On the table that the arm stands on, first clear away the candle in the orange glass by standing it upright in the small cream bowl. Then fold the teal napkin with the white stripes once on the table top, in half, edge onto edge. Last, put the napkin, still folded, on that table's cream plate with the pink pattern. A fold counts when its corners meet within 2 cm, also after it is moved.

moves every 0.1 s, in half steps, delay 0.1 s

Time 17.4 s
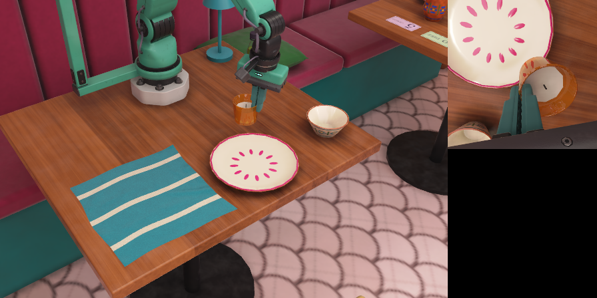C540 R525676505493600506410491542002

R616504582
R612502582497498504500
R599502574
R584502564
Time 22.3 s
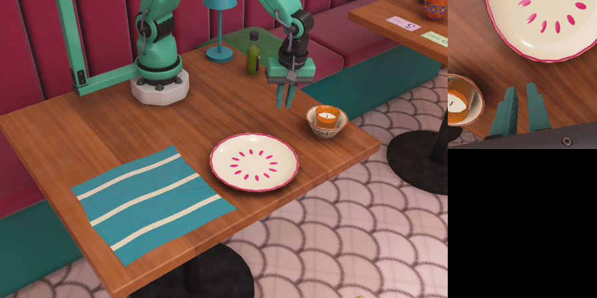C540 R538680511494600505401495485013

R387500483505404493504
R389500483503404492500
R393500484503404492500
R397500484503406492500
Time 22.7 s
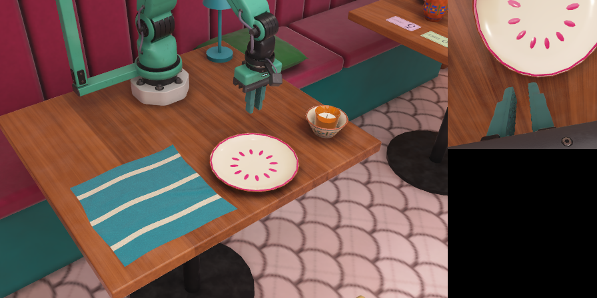C540 R519680508496600504423499436017

R397500484501406494503
R397504484501408494500
R397506482501410494500
R397512482501412496500
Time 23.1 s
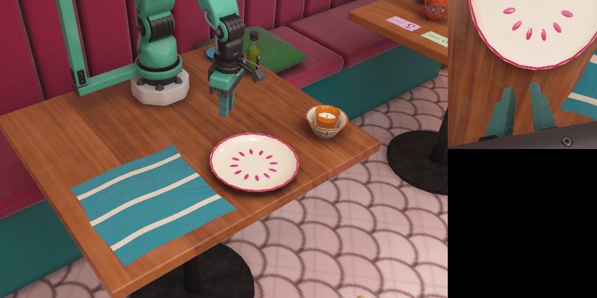C540 R502681505498600503465502406020

R400518481499412496500
R398528480499414496500
R398536480499418496503
R398540480498424498500
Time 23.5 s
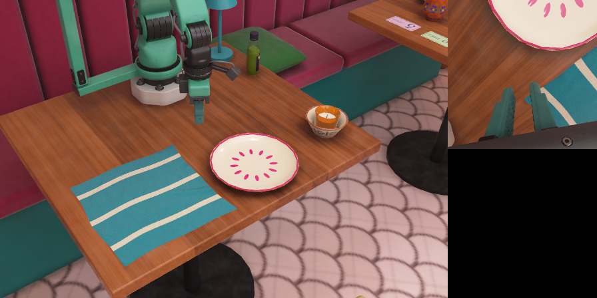C540 R485684502499600502514502401020

R402542481498430498500
R410540480498440498500
R421536483498454500500
R437528486498470500500
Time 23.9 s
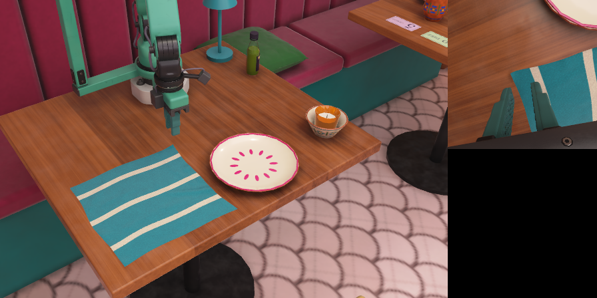C540 R469691499500600501550501413023

R453522490
R467514492
R480508495
hold
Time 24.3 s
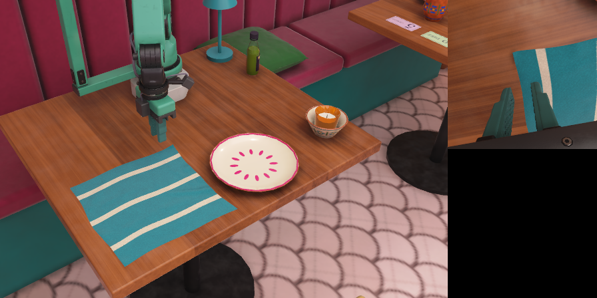C540 R461694497500600500558500419023

hold
hold
R502520500
R504540501
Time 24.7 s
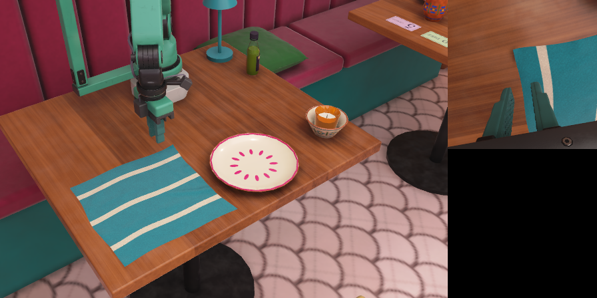C540 R460694497500600500558500419023

R504556503
R504560503
R502552502
R500540500
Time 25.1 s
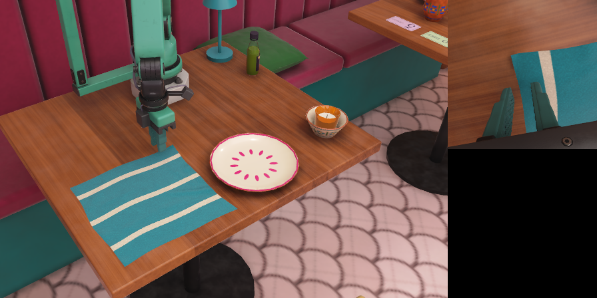C540 R461703497500600500558500418023

R500524498
R503512496500500500495
R503504494
R505504495500500500494
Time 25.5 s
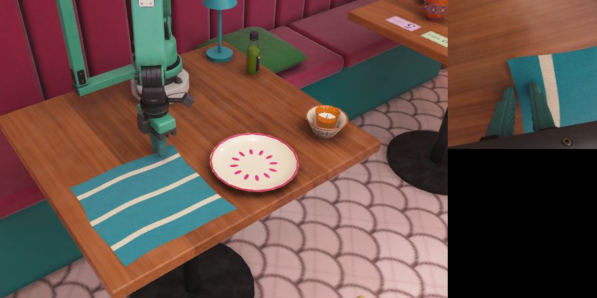C540 R461706497500600500558500419018

R505504495
R505504495500500500495
R505504495
R504504497502500500495
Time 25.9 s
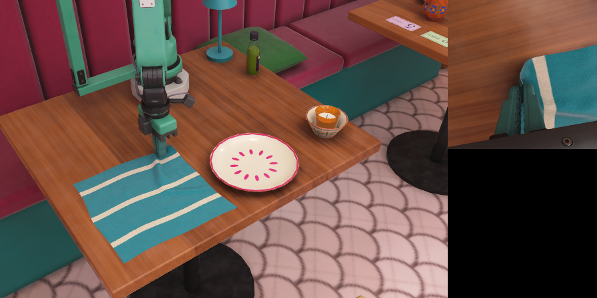C540 R462706496500600500558500418005

R505504495
hold
hold
hold
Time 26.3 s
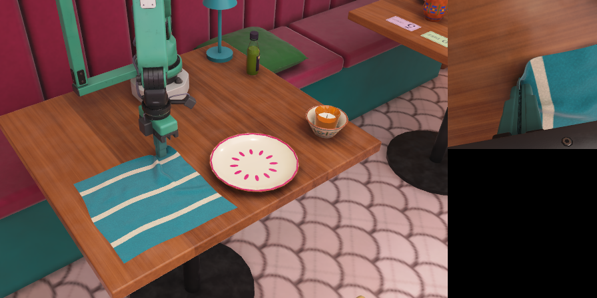C540 R462706495500600500558500418001

hold
R505486495
R510466489
R515436478
R522414469
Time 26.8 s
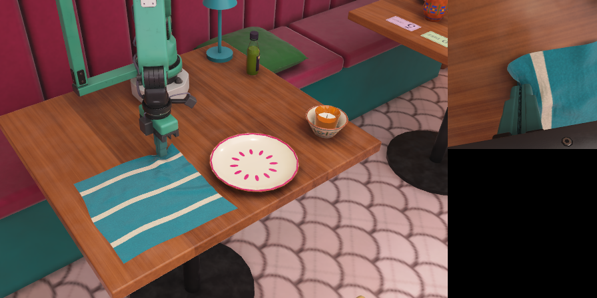C540 R463705494500600500558500418001

R530402454
R540400445
R550412430
R557430419
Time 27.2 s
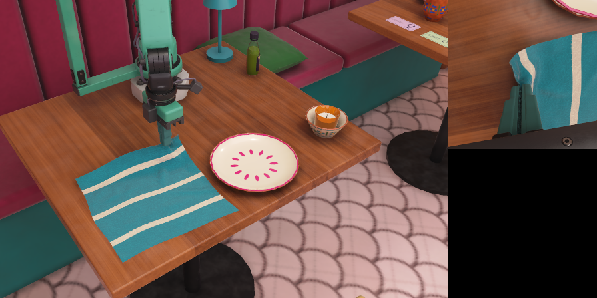C540 R467690488500600500558500418001

R565460408
R569490402
R569522404
R565546408
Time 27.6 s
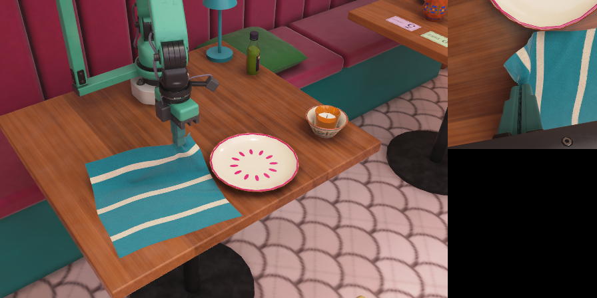C540 R477681473500600501558501418001

R555558421
R547560434
R535550450498500500500
R525538463
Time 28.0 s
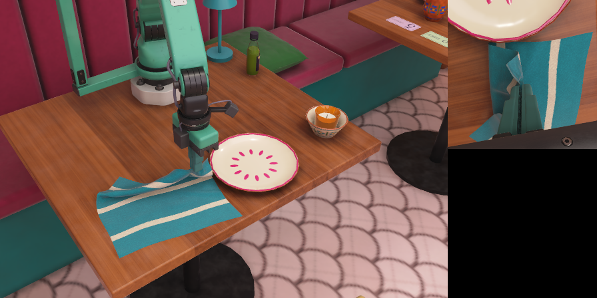C540 R487689460500600501558501418001

R515522478
hold
R503504496
hold
